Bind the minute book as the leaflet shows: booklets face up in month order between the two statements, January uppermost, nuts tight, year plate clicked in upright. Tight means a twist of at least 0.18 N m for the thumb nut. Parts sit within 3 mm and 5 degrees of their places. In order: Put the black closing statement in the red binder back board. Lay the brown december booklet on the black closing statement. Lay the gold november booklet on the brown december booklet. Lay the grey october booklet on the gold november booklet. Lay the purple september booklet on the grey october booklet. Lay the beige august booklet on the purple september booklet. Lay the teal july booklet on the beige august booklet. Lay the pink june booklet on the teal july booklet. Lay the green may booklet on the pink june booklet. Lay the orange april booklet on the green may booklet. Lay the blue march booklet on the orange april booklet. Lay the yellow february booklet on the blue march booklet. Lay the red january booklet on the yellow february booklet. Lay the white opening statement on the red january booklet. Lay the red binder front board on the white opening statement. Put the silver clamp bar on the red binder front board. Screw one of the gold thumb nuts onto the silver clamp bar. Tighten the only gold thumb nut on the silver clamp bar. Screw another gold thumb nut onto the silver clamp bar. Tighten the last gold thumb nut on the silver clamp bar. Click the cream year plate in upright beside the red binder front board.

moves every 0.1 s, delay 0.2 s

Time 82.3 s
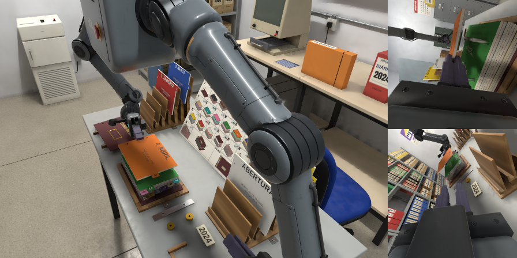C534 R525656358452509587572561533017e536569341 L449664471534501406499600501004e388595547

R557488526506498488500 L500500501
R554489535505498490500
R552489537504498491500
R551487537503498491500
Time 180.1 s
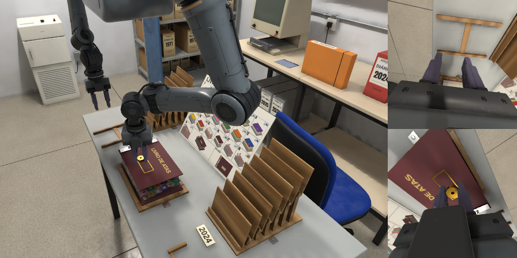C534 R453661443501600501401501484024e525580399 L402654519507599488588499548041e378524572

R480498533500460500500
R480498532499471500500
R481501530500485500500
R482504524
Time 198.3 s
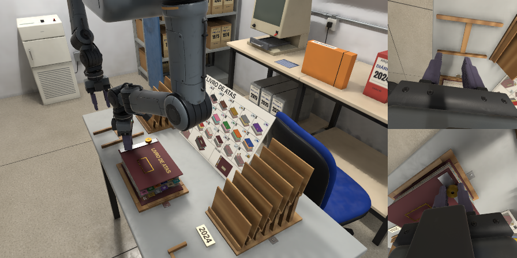C534 R438667466501600499500501600023e496586403 L402654519507599488588499548041e378524572

R501500499500559500500
R501500499500559500500
R501500499500559500500
R501500499500559500500
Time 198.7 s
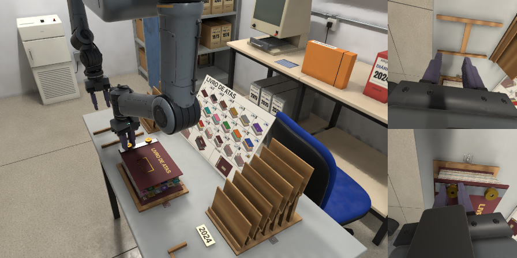C534 R438667466500600499578501562023e489586398 L402654519507599488588499548041e378524572

R501500500500560500500
R501501500500560500500
R501501500500559500500
R501501500500558500500
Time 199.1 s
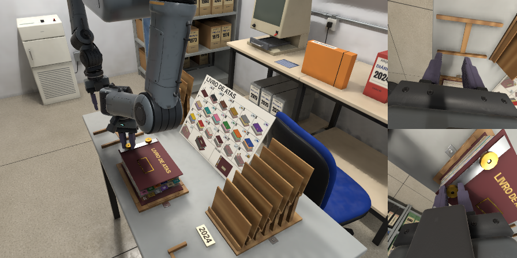C534 R437667466499600499597501477023e479585395 L402654519507599488588499548041e378524572

R501501500500559500500
R501501500500559500500
R501501500500558500500e463483500
R501501500500558500500
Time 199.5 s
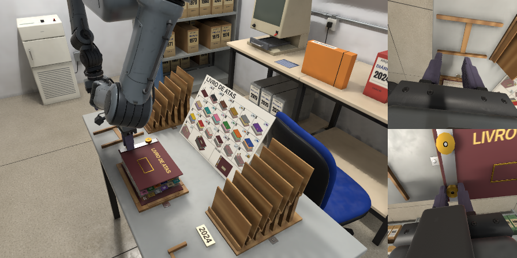C534 R438667467499600501543501410023e462580394 L402654519507599488588499548041e378524572

R501501500500559500500e468482504
R501501500500555500514e480488503
R501501500500533500510
R501500500500511500500
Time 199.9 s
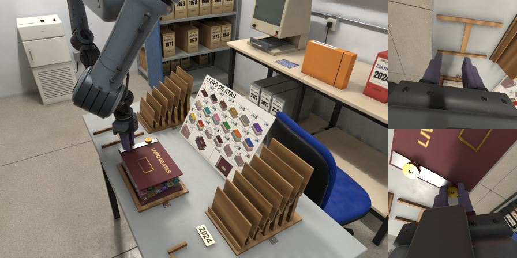C534 R438667467500600501456501410023e446572395 L402654519507599488588499548041e378524572

hold
hold
hold
R499500501500495500500
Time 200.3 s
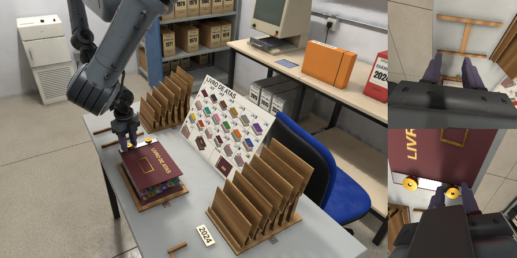C534 R438667466500600501439501420033e443570395 L402654519507599488588499548041e378524572

R499500501500475500500e516510497
R500500501500453500500
R501500500500443500500
R499500500500441501500e537518497
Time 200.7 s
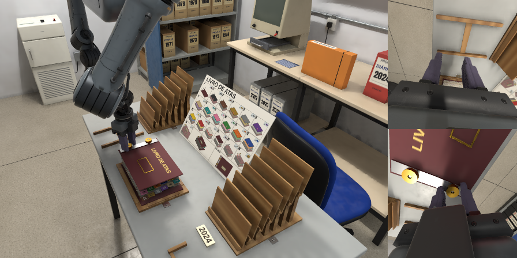C534 R438667467500600501462501407033e446572395 L402654519507599488588499548041e378524572

R499500500500441501500
R501500500500441500500
R500500500500441500500
R499500500500442500500
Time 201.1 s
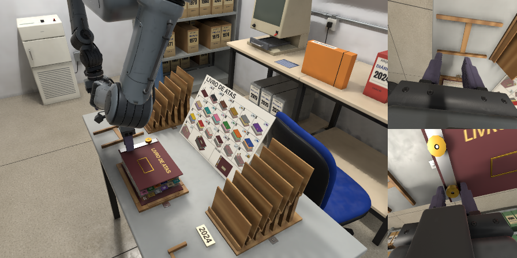C534 R438667467499600501549501413033e462580394 L402654519507599488588499548041e378524572

R500500500500442500500
R500500500499442501500
R500500500499442501500
R500499500500442501500
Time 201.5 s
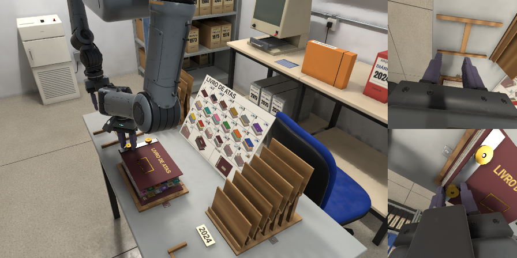C534 R438667466500600500599500484033e478584395 L402654519507599488588499548041e378524572

R500500500500442501500
R500500500500441500500
R500500500500442500500
R500500500500442501500
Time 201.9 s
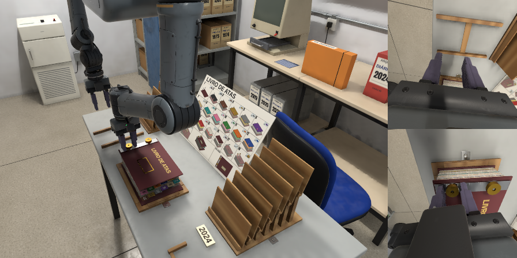C534 R438667466500600498574501567033e489586398 L402654519507599488588499548041e378524572

R499500500500442501500
R500501501500442500500
R499500501499442500500
R499499501499442500500
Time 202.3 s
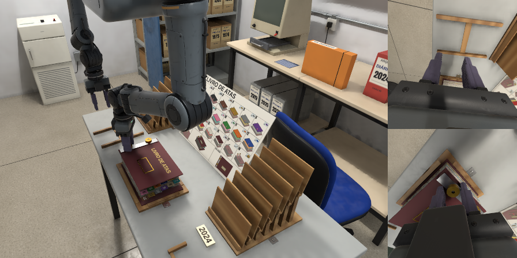C534 R438667466501600500494500600033e496586402 L402654519507599488588499548041e378524572

R500500500500442501500
R500500500500441501500
R500500500499442500500
R499500501499442500500
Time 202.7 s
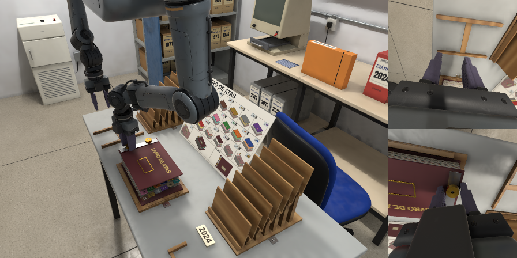C534 R438667466501600501418501557033e501585410 L402654519507599488588499548041e378524572

R499500500500442500500e507494530
R500500500500442500500
R500500500499442500500
R500500501499446500467e503492523
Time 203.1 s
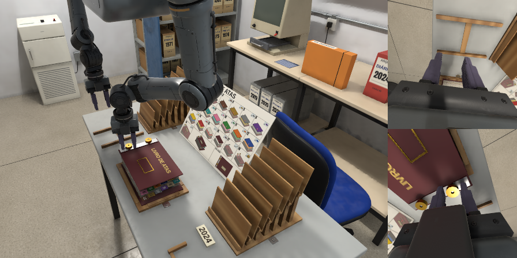C534 R438667467501600502404501472033e505583422 L402654519507599488588499548041e378524572

R500500500499467500500
R499500498499489500500e499501499
hold
hold
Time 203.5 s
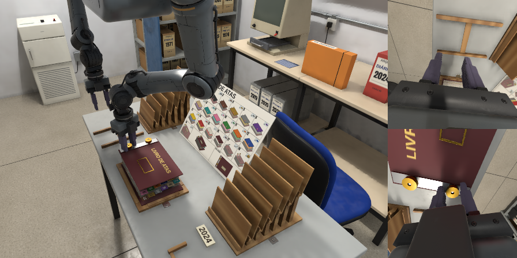C534 R438667467500600501440501420025e506580433 L402654519507599488588499548041e378524572

hold
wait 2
R500500500500525500500
R500500501500550500500
R500500501500558500500
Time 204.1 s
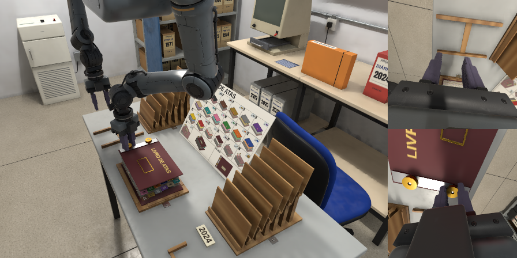C534 R438667467500600501440501420023e506580432 L402654519507599488588499548041e378524572

R500500501500559500500e493508463
R500500501500559500500
R500500501500559500500
R501501500500559500500
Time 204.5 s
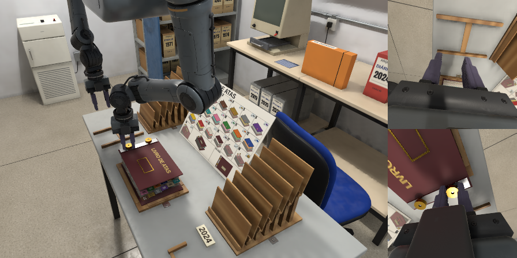C534 R438667466501600501401501489023e503584418 L402654519507599488588499548041e378524572

R501501500500559500500
R501501500500558500500
R501500500500558500500
R501500500500558500500
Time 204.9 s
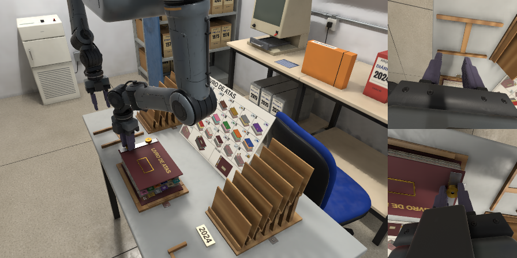C534 R438667466501600500430501571023e499586407 L402654519507599488588499548041e378524572

R501501499500559500500
R501500499500559500500
R501500499500558500500
R501500499500558500500e480499491
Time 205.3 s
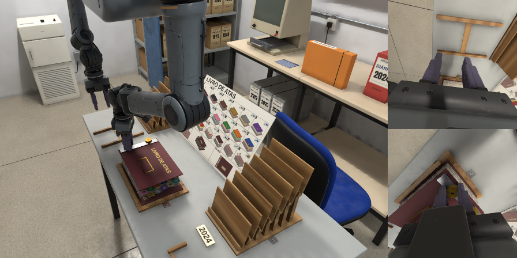C534 R438667466501600499512501599023e494586401 L402654519507599488588499548041e378524572

R501500499500558500500
R501500499500558500500
R501500499500558500500
R501500499500559500500
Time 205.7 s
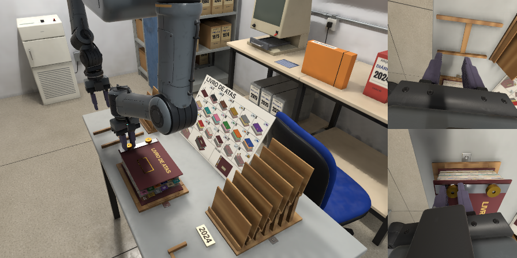C534 R437667466499600499585501553023e486586397 L402654519507599488588499548041e378524572

R500500499500559500500
R500500499500558500500
R500500499500558500500
R500500499500558500500
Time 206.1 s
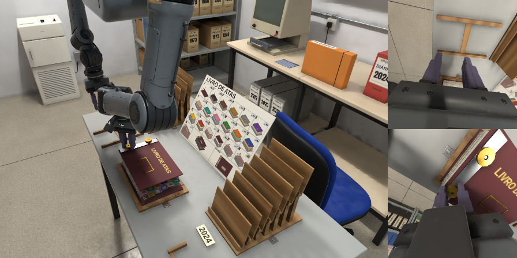C534 R437667467499600500594501467023e474583395 L402654519507599488588499548041e378524572

R500500500500559500500
R500500500500558500500
R500501500500558500500e466482503
R500501500500559500500e473485503
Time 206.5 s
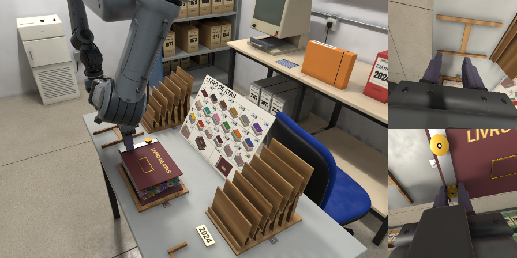C534 R438667467499600501533501406023e456577394 L402654519507599488588499548041e378524572

R500501500500558500500e485491502
R500500500500557500500e495496501
R500500500500555500500e499499500
R500501500500550500500e500500499
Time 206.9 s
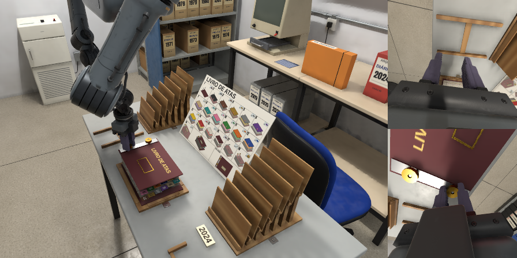C534 R438667467500600501447501415023e445571395 L402654519507599488588499548041e378524572

R500501500500544500500e500500500
R500501500500536500500e501500499
R500501500500528500500e502502499
R501501500500517500500
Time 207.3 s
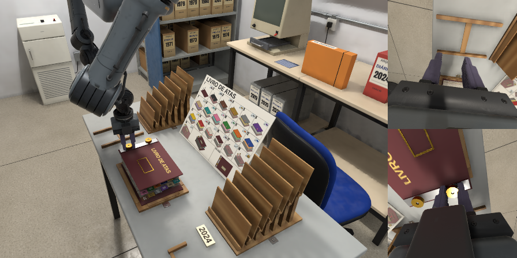C534 R438667466501600501403501475023e444571395 L402654519507599488588499548041e378524572

hold
hold
hold
R501500500500500500500
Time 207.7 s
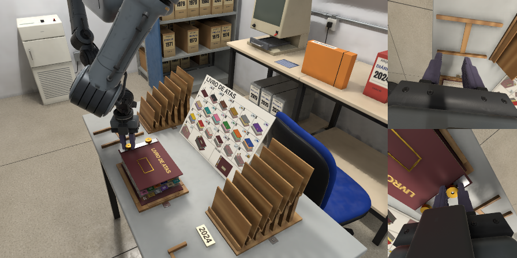C534 R438667466501600500400501501023e445571395 L402654519507599488588499548041e378524572

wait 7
R501500500500500500515
R501500500500500500513
hold
hold
R500500500
hold
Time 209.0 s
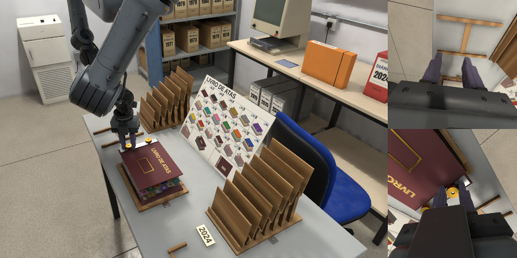C534 R438667466501600500400501502034e445571395 L402654519507599488588499548041e378524572

R499498501
R500491501
R503484498
R513480486500498500500
R524480472500496500500e513502467
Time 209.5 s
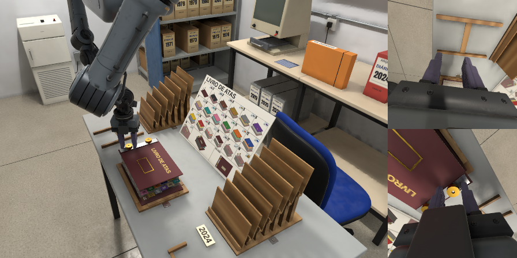C534 R438666466501600500400501501036e444571395 L402654519507599488588499548041e378524572

R534488460500495500500e521502456
R540496455500493500500e526500451
R542499453500492500500e528495451
R542500454500492500510e528490452
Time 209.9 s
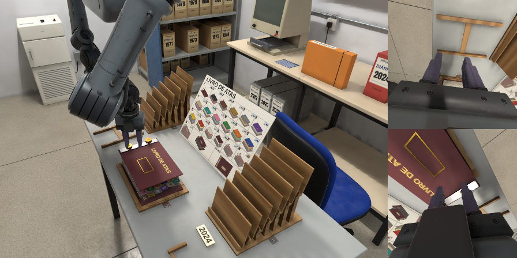C534 R447658456500600501400500497036e449571382 L402654519507599488588499548041e378524572

R541501456500493500500e527485453
R540501457500493500500e524480455
R540502455500492500500e518473456
R540502453500492500500e511468460
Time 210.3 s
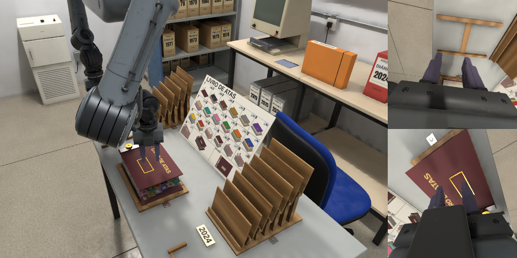C534 R465658435500600501401500485036e461567360 L402654519507599488588499548041e378524572

R540501454500493500500e505467466
R541500455500493500500e502470474
R540501455500492500500e502475480
R539504455500492500500e505482485
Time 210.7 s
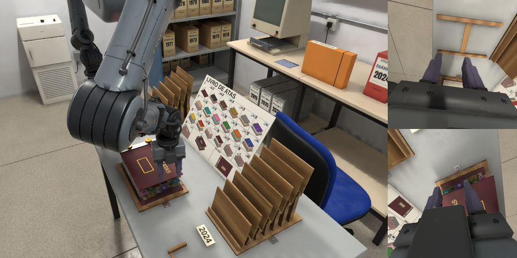C534 R483659415500600500403500474046e466554343 L402654519507599488588499548041e378524572

R537514456500492501500e511492490
R533526459500493501500e517502496
R527537469500494500500e518513503
R519541480500496500500e515519509
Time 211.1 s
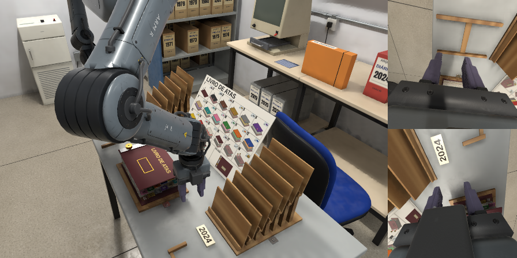C534 R500661395500600500407500463046e469546336 L402654519507599488588499548041e378524572

R510533491
R503520498
R499510500
R500503501
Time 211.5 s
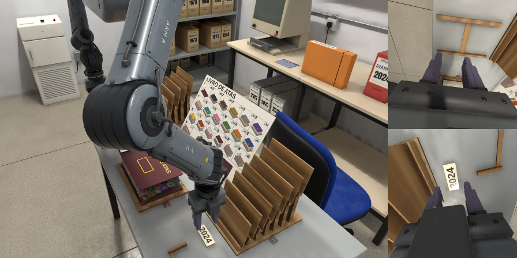C534 R509677385500600500410500457046e475553339 L402654519507599488588499548041e378524572

hold
hold
hold
R500504499
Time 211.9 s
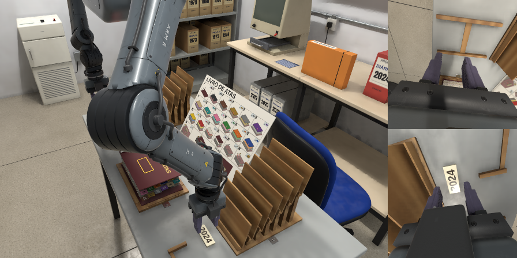C534 R509680385500600500410500457046e475555340 L402654519507599488588499548041e378524572

R500510499500499500500
R499518500
R499522500
R499519499
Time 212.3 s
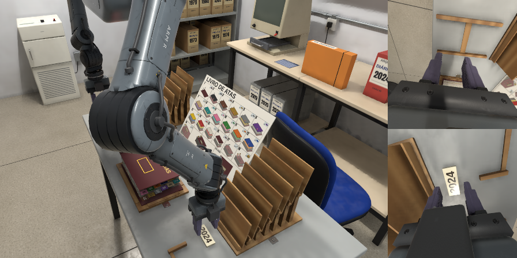C534 R509683385500600500410500456046e476556341 L402654519507599488588499548041e378525572

R499513499
R500506499
hold
hold
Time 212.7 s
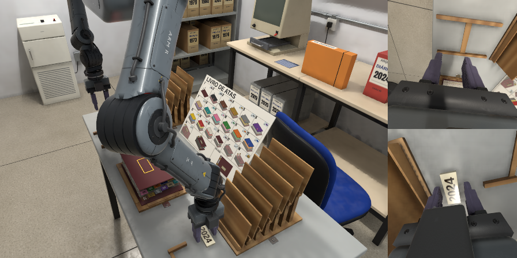C534 R508690385500600500410500456046e476561345 L402654519507599488588499548041e378524572

R500500500500500500460
R500500500500500500460
R500501500500500500460
hold
R500500500500500500460
R500499500500500500470
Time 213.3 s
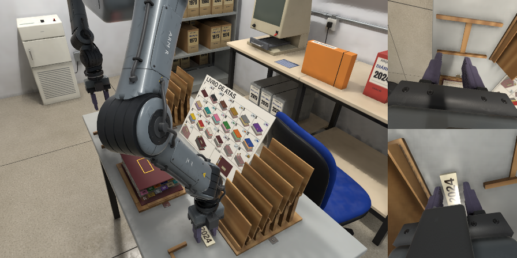C534 R508690385500600500410500456036e476561346 L402654519507599488588499548041e378524572

hold
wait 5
R499493501
R497483503e499489490
R489471511e494484486
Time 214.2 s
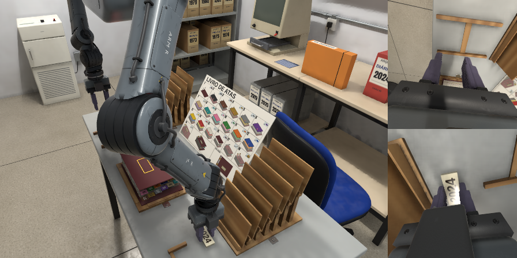C534 R508690385500600500410500456029e476561346 L402654519507599488588499548041e378524572

R481462521e488481486
R474459527501499500500e486481488
R470460530e487483491
R468465534500499500500e489489496
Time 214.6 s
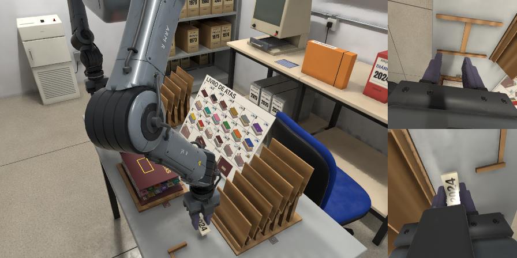C534 R504678390500600500410500456029e473555340 L402654519507599488588499548041e378525572

R466471539500499500500e493498502
R464482544500499500500e497512510
R462492547500499500500
R460498547500499500500
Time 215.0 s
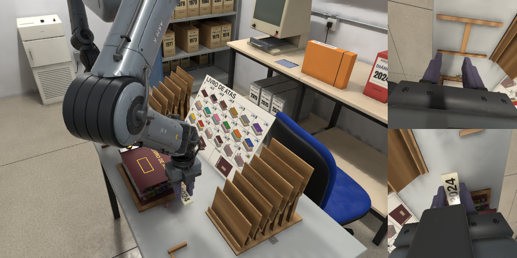C534 R490663405500600501411500455029e469550338 L402654519507599488588499548041e378524572

R459500545500499499500
R459502544500499499500
R460503543e490528543
R466506539e488522540
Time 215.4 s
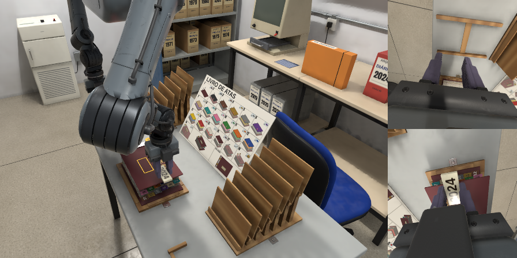C534 R473661425500600501411501454029e468562350 L402654519507599488588499548041e378525572

R475510531500500500500e487515533
R486511517
R495510505
R499506499
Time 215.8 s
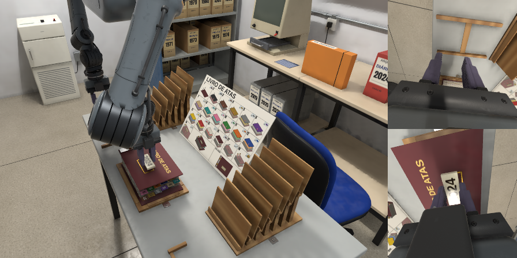C534 R458664442501600501412501453029e462572367 L402654519507599488588499548041e378525572

hold
hold
hold
R500501499
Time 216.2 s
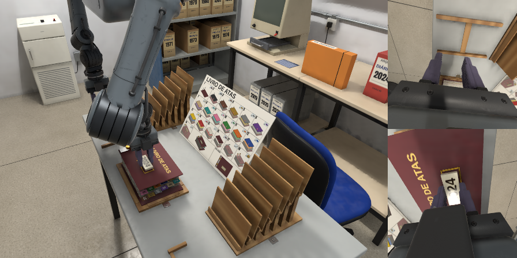C534 R457666443500600501412501453029e461572369 L402654519507599488588499548041e378524572

R500502499
R500502499
R500502499
R500503499
R500504500
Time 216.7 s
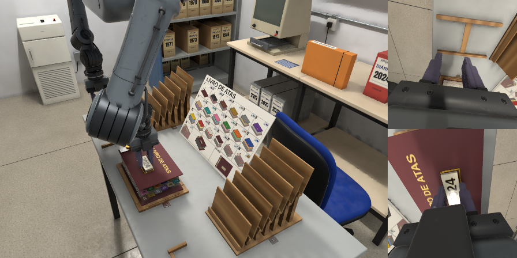C534 R457667443500600501412501453029e461572368 L402654519507599488588499548041e378525572

R501504500
R500505500
hold
R500505500
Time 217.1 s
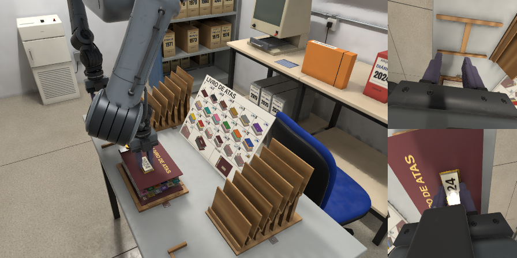C534 R457668443500600500412501453029e461572369 L402654519507599488588499548041e378524572

hold
R500505500501500500500
hold
hold
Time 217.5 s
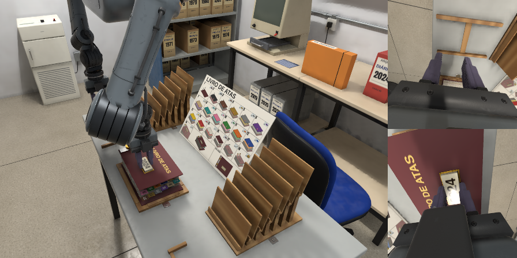C534 R457668443501600500412501453029e461572369 L402654519507599488588499548041e378525572

R500500500
hold
hold
hold
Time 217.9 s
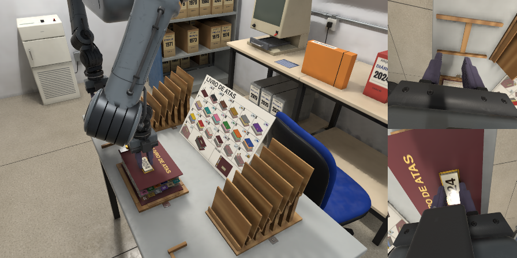C534 R457668443500600502412501453029e460572368 L402654519507599488588499548041e378525572

R500500500499500499515
R501501500499500499509
R501503500
hold
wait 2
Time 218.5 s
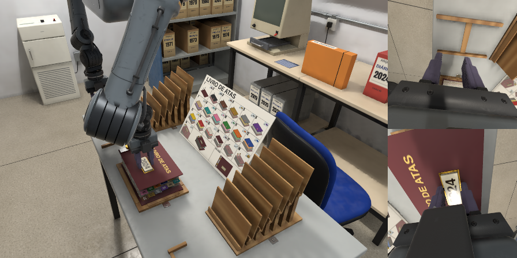C534 R457669443500600501412501453038e460572368 L402654519507599488588499548041e378524572

hold
hold
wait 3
R500495500
R501487500
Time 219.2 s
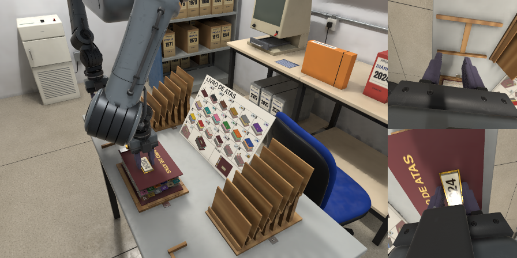C534 R457669443501600501412501453038e460572369 L402654519507599488588499548041e378524572

R503474493
R507463483e512494480
R512464468e517488468
R518472456e521479457
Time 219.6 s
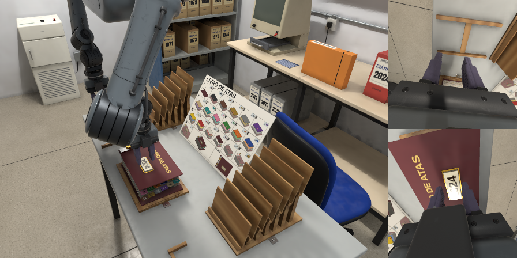C534 R458661441501600501412501453038e461571367 L402654519507599488588499548041e378524572

R521478449e525470450
R521481448e530464449
R518483453e531463455
R514484460e530464464
